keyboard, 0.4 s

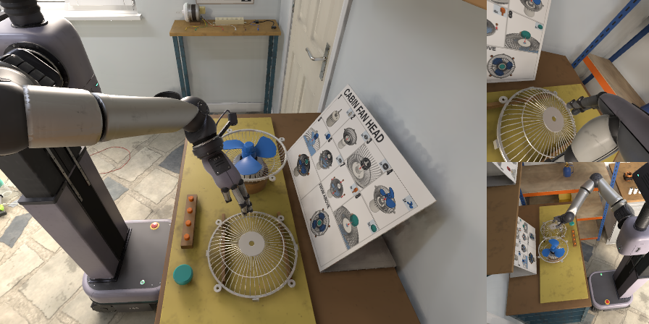R -13 469 379, 14 99 5, 51 -3 -86, 81, tips 13 -11 103, 20 89 104, 5 89 105, -9 34 55. Base. Camera 630, 1 69 72, 100 -1 0

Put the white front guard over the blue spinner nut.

> a6 f32 s32 q26 j5
